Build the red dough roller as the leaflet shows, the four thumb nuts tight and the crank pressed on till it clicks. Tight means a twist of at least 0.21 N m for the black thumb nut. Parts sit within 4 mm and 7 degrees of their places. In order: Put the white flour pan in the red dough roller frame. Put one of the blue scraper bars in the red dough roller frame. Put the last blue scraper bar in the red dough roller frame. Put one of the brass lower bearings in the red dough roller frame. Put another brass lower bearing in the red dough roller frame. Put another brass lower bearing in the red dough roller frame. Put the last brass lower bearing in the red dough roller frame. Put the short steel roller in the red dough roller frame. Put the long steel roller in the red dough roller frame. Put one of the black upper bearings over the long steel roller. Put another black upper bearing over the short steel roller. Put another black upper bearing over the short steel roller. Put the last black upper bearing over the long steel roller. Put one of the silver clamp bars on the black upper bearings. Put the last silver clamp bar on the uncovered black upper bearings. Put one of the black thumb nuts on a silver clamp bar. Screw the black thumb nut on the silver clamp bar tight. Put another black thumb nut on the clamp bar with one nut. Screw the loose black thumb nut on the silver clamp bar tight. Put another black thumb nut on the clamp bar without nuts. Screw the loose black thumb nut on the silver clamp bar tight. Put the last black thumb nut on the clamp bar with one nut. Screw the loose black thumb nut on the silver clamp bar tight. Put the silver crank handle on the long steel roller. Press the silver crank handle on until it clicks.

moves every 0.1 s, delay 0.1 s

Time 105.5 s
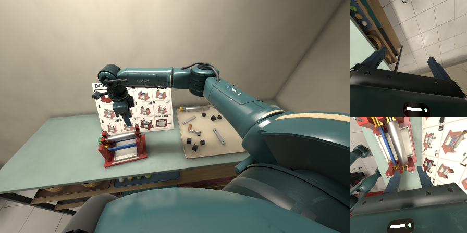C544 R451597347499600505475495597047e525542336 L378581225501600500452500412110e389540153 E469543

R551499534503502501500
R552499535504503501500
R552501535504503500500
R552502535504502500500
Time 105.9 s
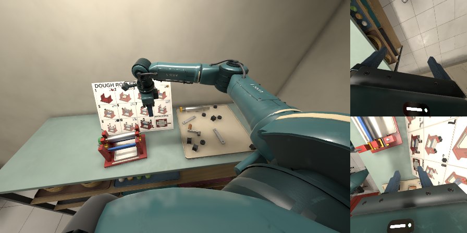C544 R474596362496599511479489597047e548542339 L378581225501600500452500412110e389540153 E469543

R551501535504502500500
R552500536504502501500
R553501536505502501500
R554503535505502500500
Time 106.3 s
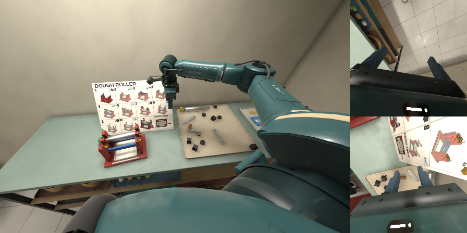C544 R497596378496598517482483597047e566542337 L378581225501600500452500412110e389540153 E469543

R553506536504502500500
R549510536504502501500
R545519535504502501500
R539529534504502500500
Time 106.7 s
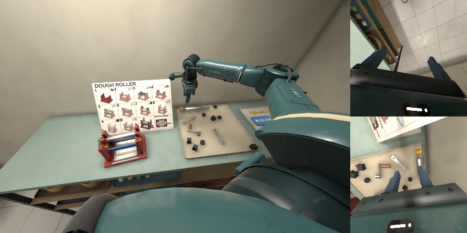C544 R520599393495597523485476596047e579543332 L378581225501600500452500412110e389540153 E469543

R532539534503502500500e497509501
R523545532
R513545525502501500500
R504540517
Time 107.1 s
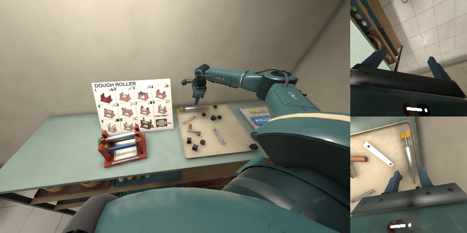C544 R534614408496596527488473595047e578547332 L378581225501600500452500412110e389540153 E469543

R500530510
R499518505
R499508502
hold
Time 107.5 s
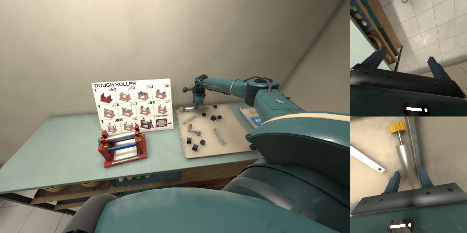C544 R536627413496596528488472595047e572553334 L378581225501600500452500412110e389540153 E469543

hold
R500507500496501500500
R500514501493502500500
R499518502495501500500
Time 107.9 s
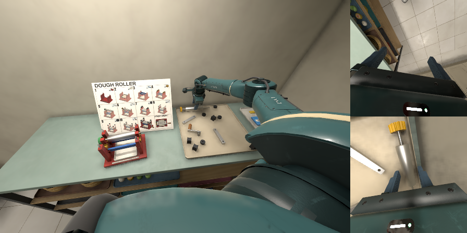C544 R536629414496596526489474596047e570554334 L378581225501600500452500412110e389540153 E469543

R499517502
R500511501
hold
hold
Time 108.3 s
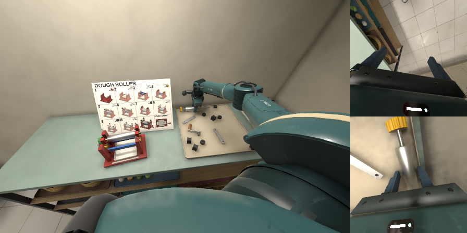C544 R535636414496598521490478597047e563558335 L378581225501600500452500412110e389540153 E469543

R500500500500500499460
R500500500500500499460
R500500500500500500460
R500500500500500500466
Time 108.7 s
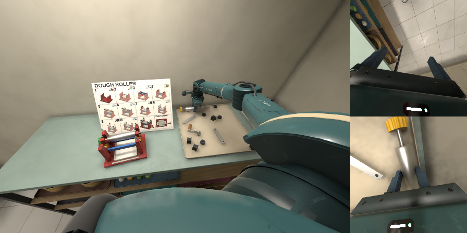C544 R535636414497598522490478597038e563558335 L378581225501600500452500412110e389540153 E469543

hold
hold
R501486500
R501471499
R498458491
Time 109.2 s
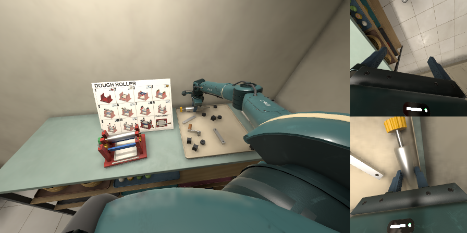C544 R536634414497598521490478597034e564557335 L378581225501600500452500412110e389540153 E469543

R495454478
R494459463499499500500
R492468452499498501500
R490474446499498501500
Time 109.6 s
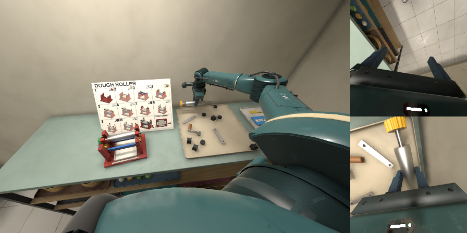C544 R534616405497598522489478597034e577548332 L378581225501600500452500412110e389540153 E469543

R489475446499498500500
R483475446
R476477448499498500500
R468481451
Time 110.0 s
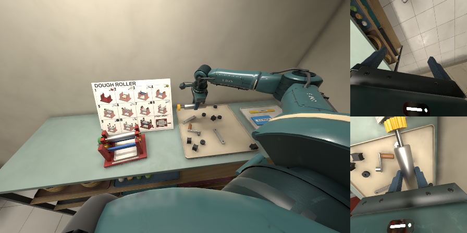C544 R529606382496598521487478597034e590544326 L378581225501600500452500412110e389540153 E469543

R462485455499498500500e489494508
R455488461498498500500
R449491467499498500500
R445493472499497500500
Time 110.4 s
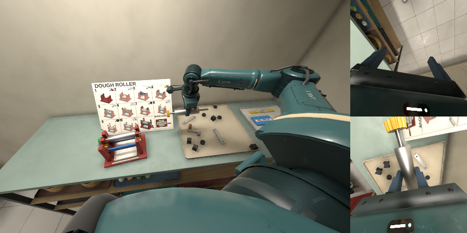C544 R513599363496598520484480597034e585542329 L378581225501600500452500412110e389540153 E469543

R444493475
R444493476499498501500
R443493476500497501500
R444494476500498500500
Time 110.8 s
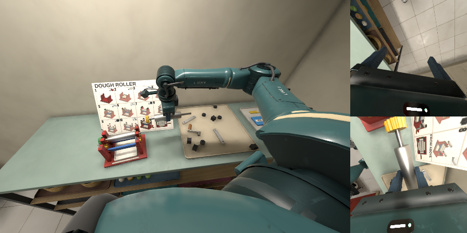C544 R489597351496598518480481596034e565543337 L378581225501600500452500412110e389540153 E469543

R445496477499498500500e444496504
R445496477499498500500
R446495477500498500500
R445495476501497501500
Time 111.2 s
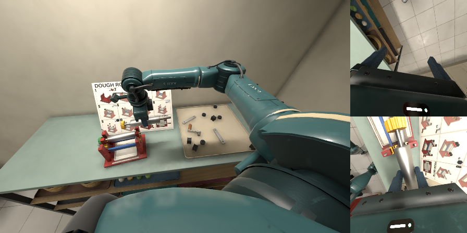C544 R468595342496598517478482596034e540542339 L378581225501600500452500412110e389540153 E469543

R446498477504497502500
R455509481513498504500
R468520486522499506500
R484525493525499507500
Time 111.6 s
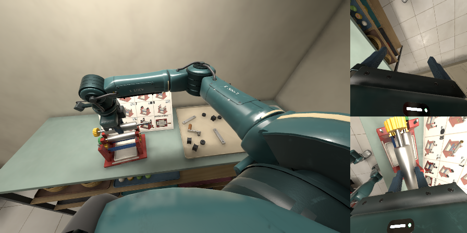C544 R442596331493596526475473593034e517542333 L378581225501600500452500412110e389540153 E469543

R496524498524499507500
R501518500518499506500
R501511500511500504500
R500505500505500502500
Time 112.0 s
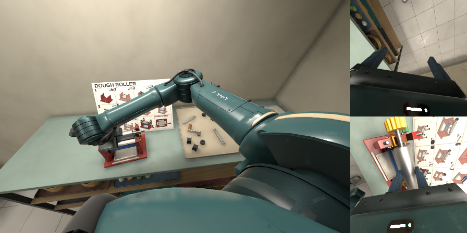C544 R437605329484581556478442578034e510545330 L378581225501600500452500412110e389540153 E469543

R500501500502500500500
R501499500
hold
hold
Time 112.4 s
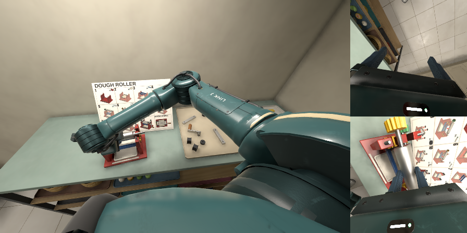C544 R437607329483578560479438575034e509546329 L378581225501600500452500412110e389540153 E469543

hold
R500506500
R501512500
R501515499
R501514499
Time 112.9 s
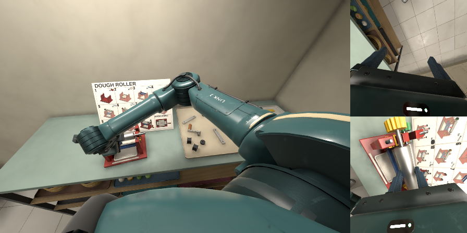C544 R438609329483578560479438575034e509547329 L378581225501600500452500412110e389540153 E469543

R501512499
R500509499
R500508499
R500506499
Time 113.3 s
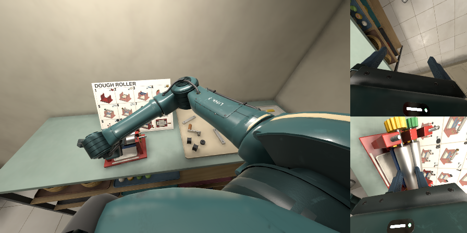C544 R438614329483578560479438575034e509550329 L378581225501600500452500412110e389540153 E469543

R500503500
hold
hold
R500501500500501500514
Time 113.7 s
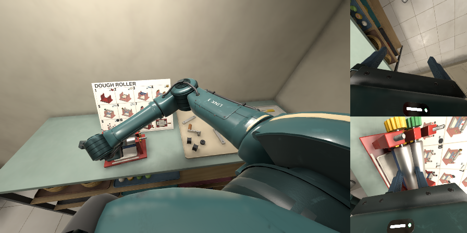C544 R438617329483578560479438575034e509551329 L378581225501600500452500412110e389540153 E469543

R500500500500501500504
hold
hold
hold
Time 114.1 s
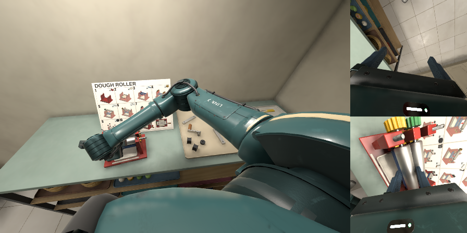C544 R438617329483578560480438576038e509551328 L378581225501600500452500412110e389540153 E469543

hold
R501496497
R503489491
R504481488497500499500
R503474490490500497500
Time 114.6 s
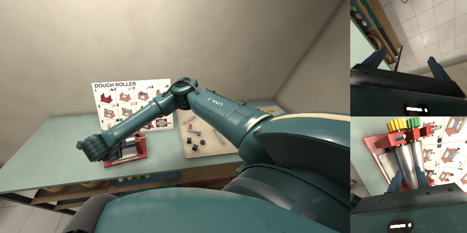C544 R439613327483579559479438576038e509550329 L378581225501600500452500412110e389540153 E469543

R504468493482500495500
R507462494475499493500
R520469496475495492497
R540487501480489494507
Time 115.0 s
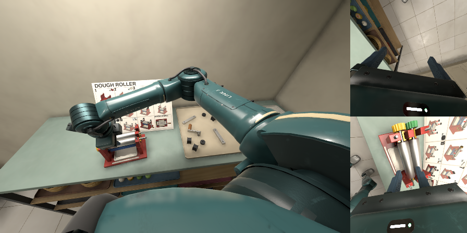C544 R441601324489592539475460588038e513544332 L378581225501600500452500412110e389540153 E469543

R554505505487486496500
R558517506493485497500
R558522506495485497500
R558521507496485497500
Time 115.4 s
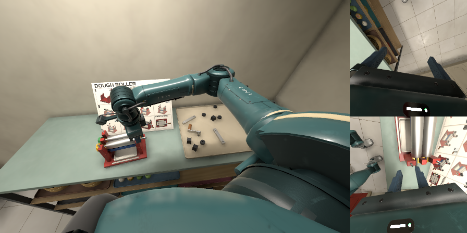C544 R461601325490598516456481588035e536545338 L378581225501600500452500412110e389540153 E469543

R559519508496485497500
R560518508496485497500
R559518507497485497500
R556518507497485496500
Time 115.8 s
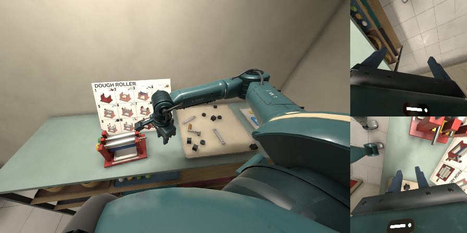C544 R489611329492599508434489574035e563548337 L378581225501600500452500412110e389540153 E469543

R556520507497485496500
R558520507497485496500
R556521507497486496500
R548523506498488497500
